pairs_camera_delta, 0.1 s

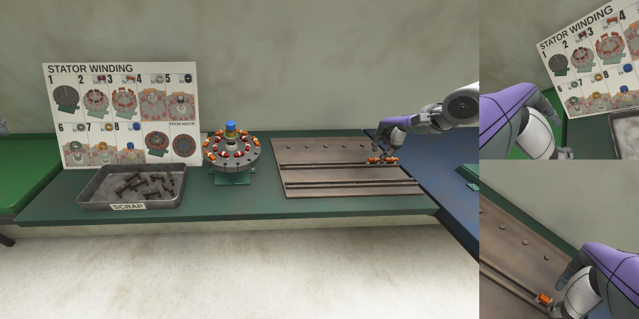R 403 -24 530, 0 76 65, -4 -65 76, 10, tips 15 29 125, 15 64 126, 7 43 74, -10 40 66. L -434 -42 326, 0 75 66, 46 58 -67, 21, tips 15 -22 124, 15 -71 125, 6 -43 74, -10 -40 66. Base. Head -3 41. Camera 386, 0 -75 -66

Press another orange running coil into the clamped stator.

R: position x=-1 y=+14 z=+15 rotation rx=+0.0 ry=-0.2 rz=-0.1 grip=-4 thumb thumb_x=+0 thumb_y=+4 thumb_z=+0 index index_x=+0 index_y=-3 index_z=+0 middle middle_x=+0 middle_y=+0 middle_z=+0 ring ring_x=+0 ring_y=+0 ring_z=+0 | L: position x=+0 y=+0 z=+0 grip=-1 thumb thumb_x=+0 thumb_y=+0 thumb_z=+0 index index_x=+0 index_y=+0 index_z=+0 middle middle_x=+0 middle_y=+0 middle_z=-1 ring ring_x=+0 ring_y=+0 ring_z=+0 | base forward=+0 left=+0 turn_left=+0.0
